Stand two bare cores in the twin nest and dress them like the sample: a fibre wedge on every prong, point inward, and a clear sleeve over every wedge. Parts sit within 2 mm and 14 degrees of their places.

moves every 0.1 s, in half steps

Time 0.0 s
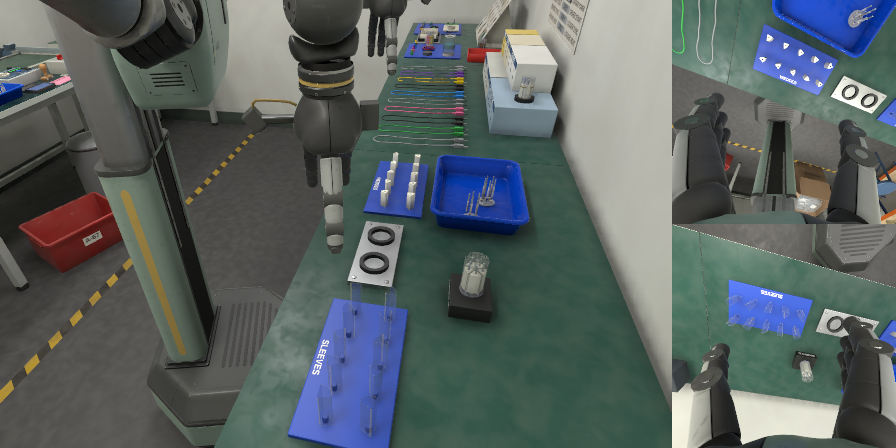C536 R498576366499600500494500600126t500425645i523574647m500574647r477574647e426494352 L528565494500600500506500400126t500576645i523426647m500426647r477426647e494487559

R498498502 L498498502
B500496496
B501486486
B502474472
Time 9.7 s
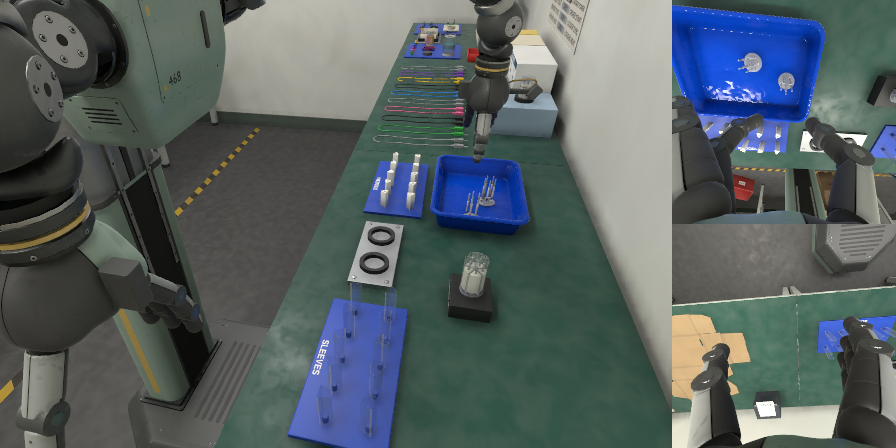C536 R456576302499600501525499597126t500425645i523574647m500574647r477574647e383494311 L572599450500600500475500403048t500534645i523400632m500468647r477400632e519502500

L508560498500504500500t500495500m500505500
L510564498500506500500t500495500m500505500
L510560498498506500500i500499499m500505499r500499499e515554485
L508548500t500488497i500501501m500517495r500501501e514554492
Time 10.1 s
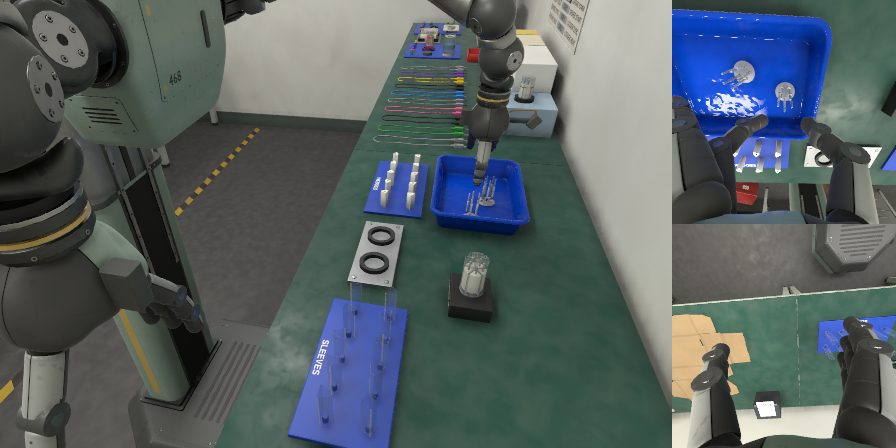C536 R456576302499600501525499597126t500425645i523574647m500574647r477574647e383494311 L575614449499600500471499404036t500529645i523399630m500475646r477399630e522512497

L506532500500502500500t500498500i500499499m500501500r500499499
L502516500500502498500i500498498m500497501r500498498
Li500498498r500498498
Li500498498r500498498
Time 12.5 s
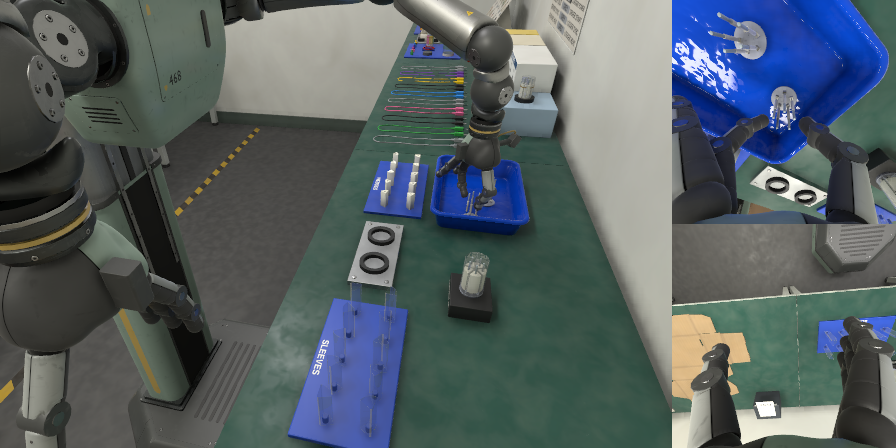C536 R456576302499600501525499597126t500425645i523574647m500574647r477574647e383494311 L573627448500600500531500405034t500527645i523399631m500475646r477399631e524526497

hold
hold
L500500504t500498500i500498498m500501500r500498498
L502502506t500495500m500505500
hold
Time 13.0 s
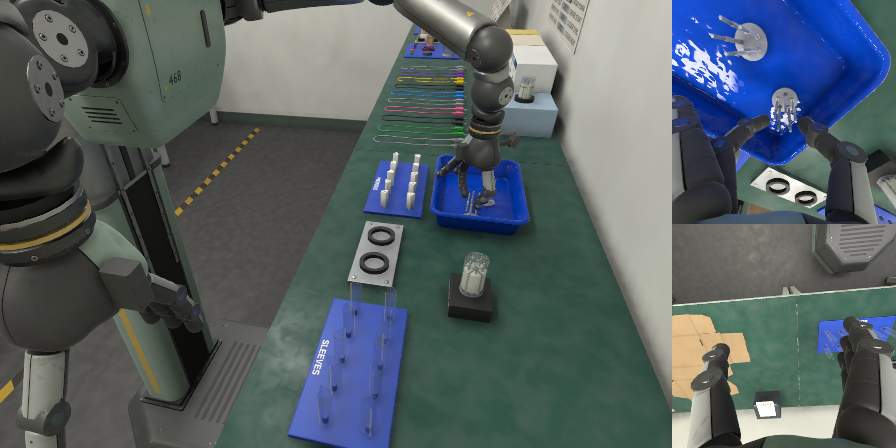C536 R456576302499600501525499597126t500425645i523574647m500574647r477574647e383494311 L573627449500600500531500405030t500525645i523400631m500477646r477400631e524527497

Lt500495500m500505500
Lt500495500m500505500
Lt500495500m500505500
Lt500495500m500505500
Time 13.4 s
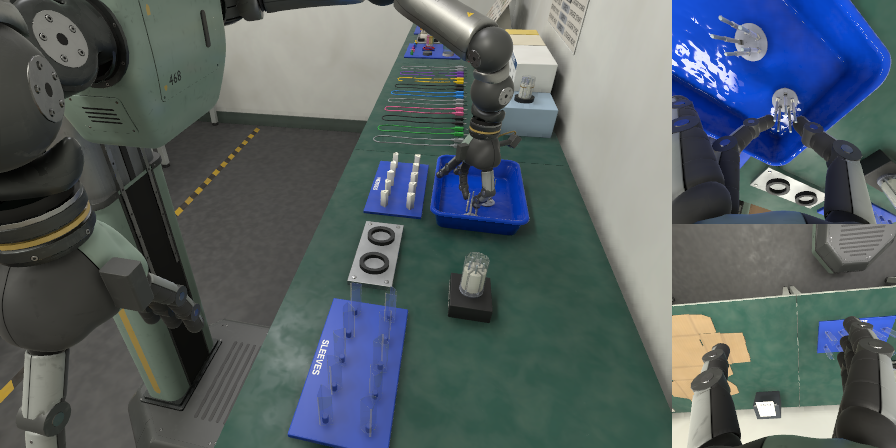C536 R456576302499600501525499597126t500425645i523574647m500574647r477574647e383494311 L573627449500600500531500405019t500519645i523400632m500483646r477400632e524527497

Lt500495500m500505500
Lt500495500m500505500
Lt500495500m500505500
Lt500499499m500503499
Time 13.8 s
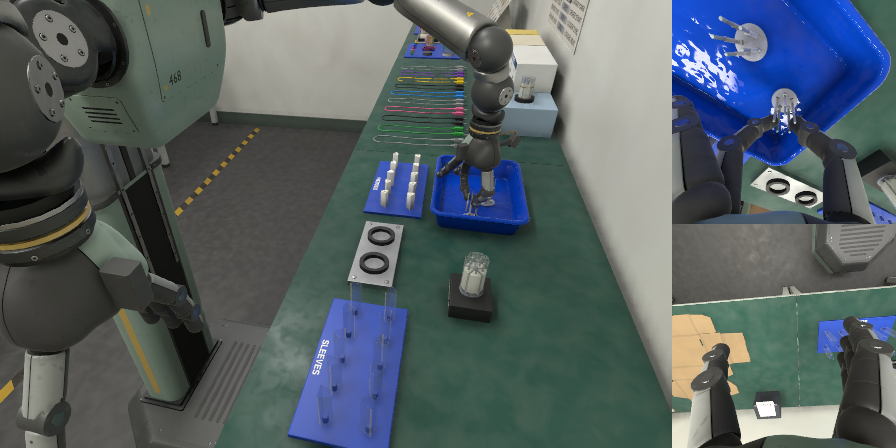C536 R456576302499600501525499597126t500425645i523574647m500574647r477574647e383494311 L573627449500600500531500405012t500516645i523400632m500486647r477400632e524527497

Lt500496498i500500499m500508497r500500499
Lt500495497i500504503m500510495r500504503
Lt500494498i500506505r500506505
Lt500493498i500506504m500510496r500506504
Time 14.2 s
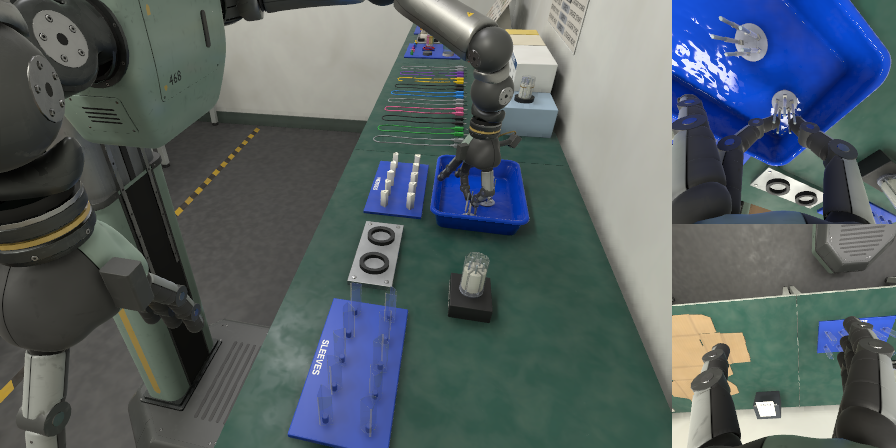C536 R456576302499600501525499597126t500425645i523574647m500574647r477574647e383494311 L573627449500600500531500405010t500515644i523407637m500488646r477407637e524527497

Li500504503r500504503
hold
L498494502i500505503r500505503
L498486504i500502501m500510496r500502501
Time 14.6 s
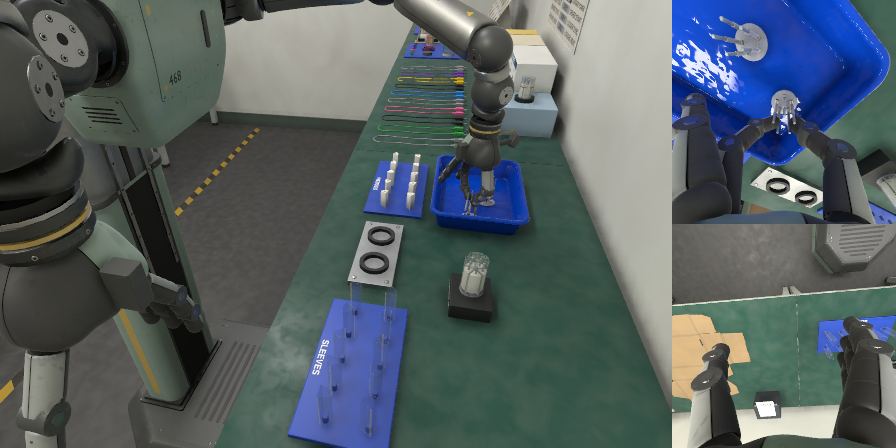C536 R456576302499600501525499597126t500425645i523574647m500574647r477574647e383494311 L573627449500600500531500405010t500515645i523412640m500487646r477412640e524527497

L496476504t500493497
L494466502i500503501r500503501
L492454500
L488448496i500505503r500505503
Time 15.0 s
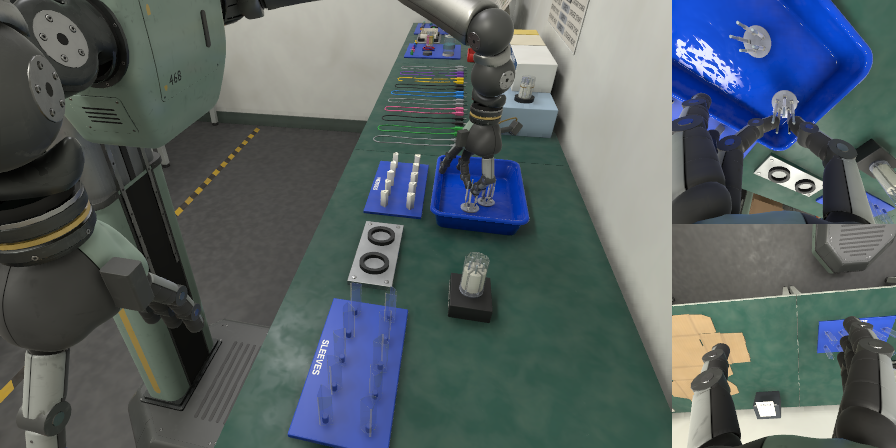C536 R456576302499600501525499597126t500425645i523574647m500574647r477574647e383494311 L572619449500600500531500405009t500514644i523415642m500487646r477415642e524522499

L476452489500502500500i500506503r500506503
L459462479500506500500
L447472470500510500500
L441480464500512500500i500503501r500503501e494470488
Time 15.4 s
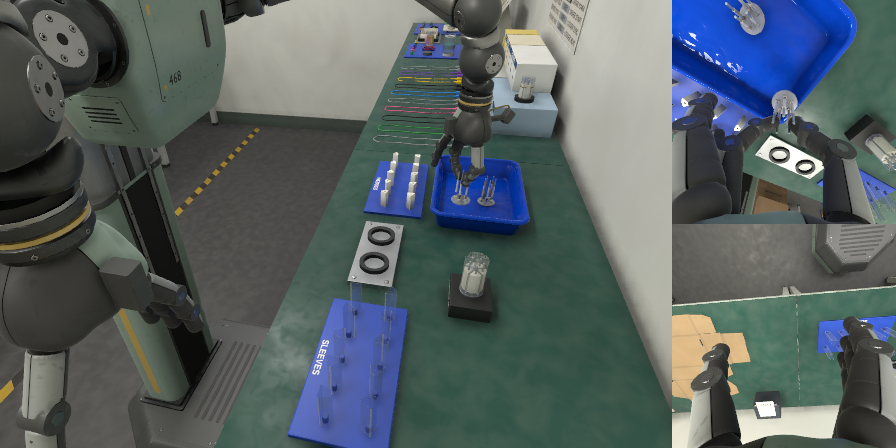C536 R456576302499600501525499597126t500425645i523574647m500574647r477574647e383494311 L563611443500600500526500403009t500514644i523420644m500487646r477420644e523517501

L435492460500514500500
L428500455500516500500
L428502453500516502500
L428502453500514502500
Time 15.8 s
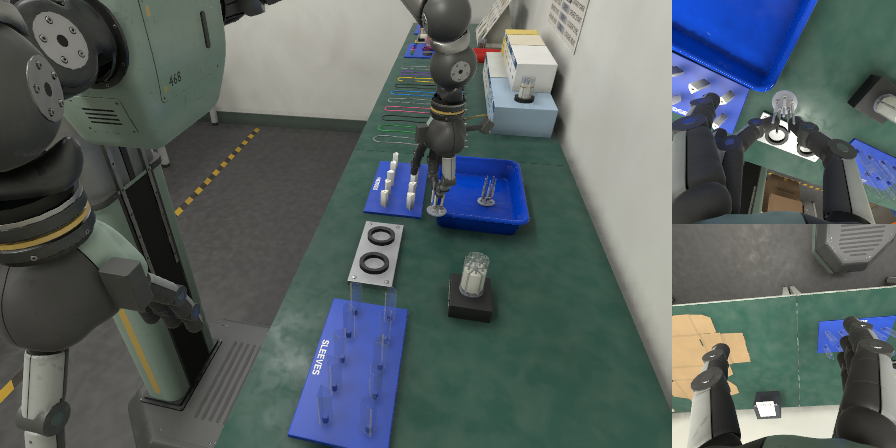C536 R456576302499600501525499597126t500425645i523574647m500574647r477574647e383494311 L548611432500600500515500401009t500514644i523422645m500487646r477422645e522513497

L428502455500514500500
L424504455498516500500
L426502455498516502500
L428500455500514502500
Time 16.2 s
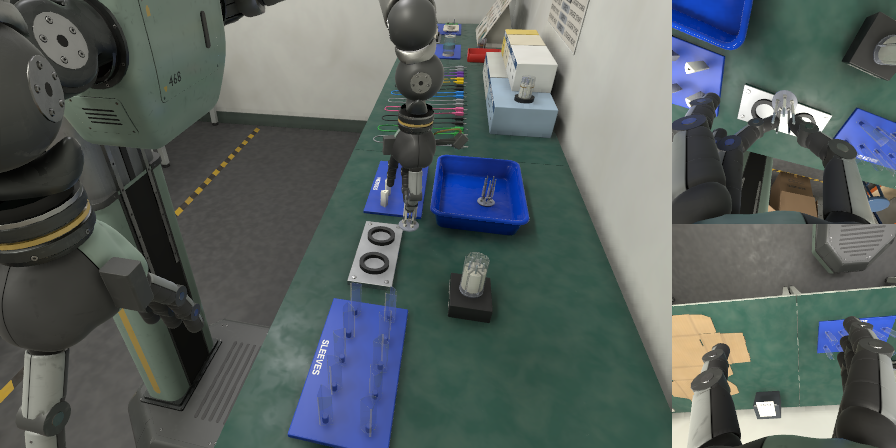C536 R456576302499600501525499597126t500425645i523574647m500574647r477574647e383494311 L532612421500600500503500400009t500514644i523422645m500487646r477422645e522514490

L437504460500512500500
L441512464500510500500e495502458
L447518470498508500500
L451520472498508500500
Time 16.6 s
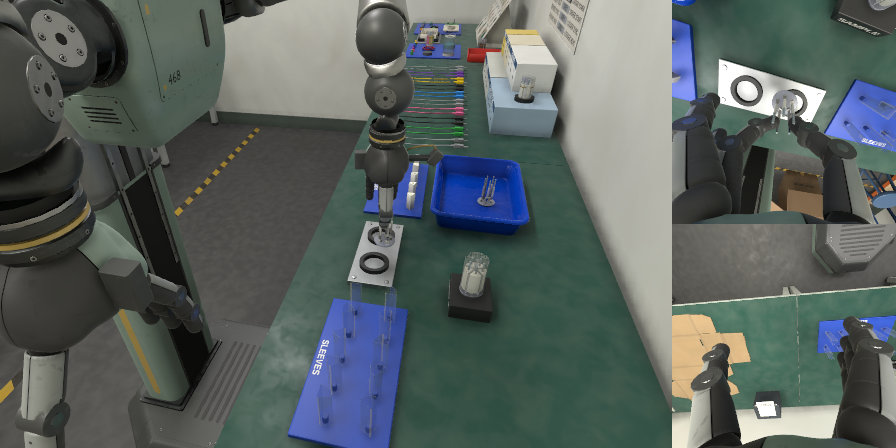C536 R456576302499600501525499597126t500425645i523574647m500574647r477574647e383493311 L520615413500600500496500400009t500514644i523422645m500487646r477422645e521514482

L461524477
L469526485500504500500
L484522495
L496516502
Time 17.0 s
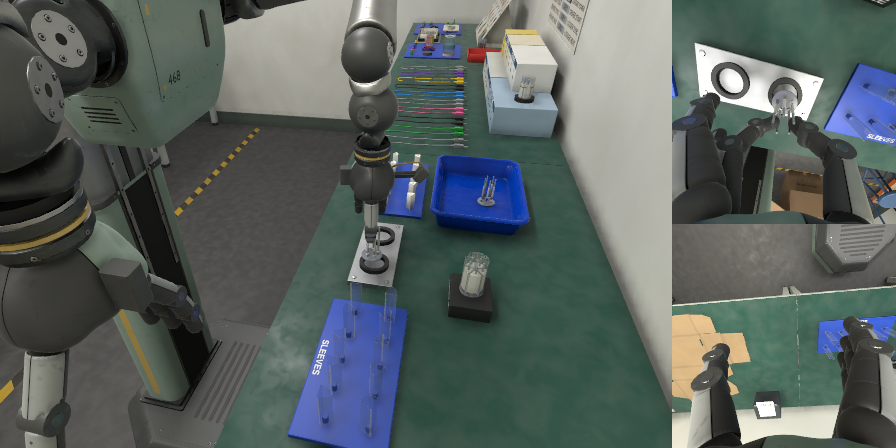C536 R456576302499600501525499597126t500425645i523574647m500574647r477574647e383494311 L515620410500600500493500400009t500514644i523422645m500487646r477422645e520518477

hold
hold
hold
hold
L500504500502500498500
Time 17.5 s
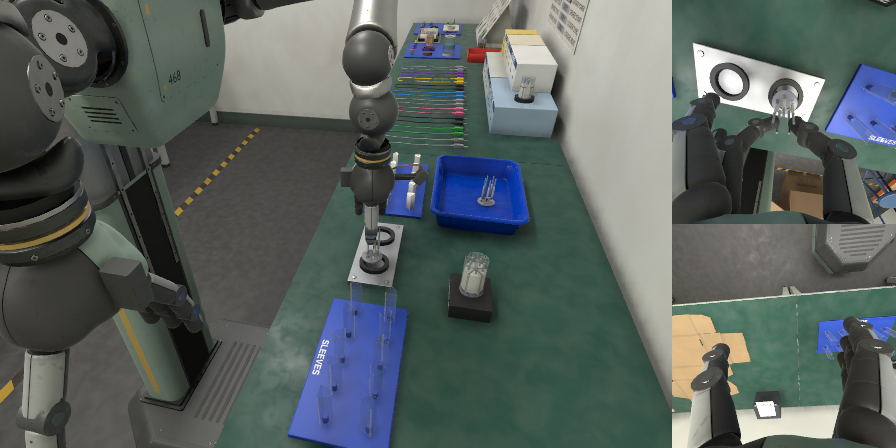C536 R456576302499600501525499597126t500425645i523574647m500574647r477574647e383494311 L515621410500600500493500400009t500514644i523422645m500487646r477422645e521519477

L504508498502500496500
L504508498502500496500
L502508500504500496500
hold
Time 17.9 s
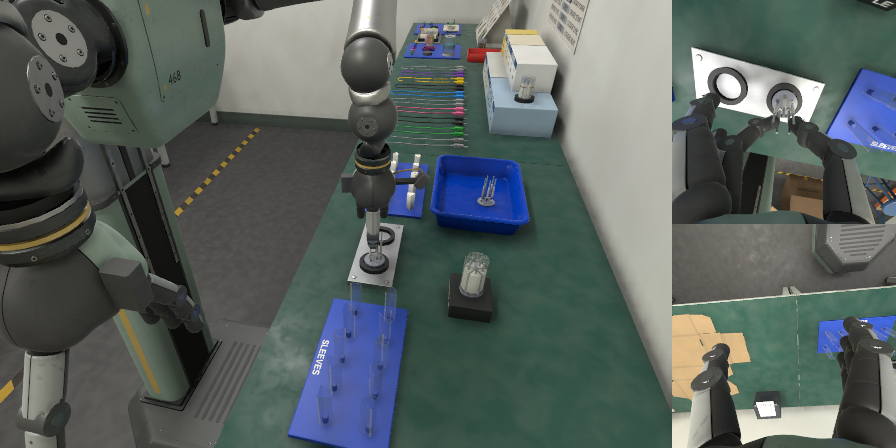C536 R456576302499600501525499597126t500425645i523574647m500574647r477574647e383494311 L516623409502600502493502400009t500514644i523422645m500487646r477422645e520520474

hold
hold
hold
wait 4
L498502502
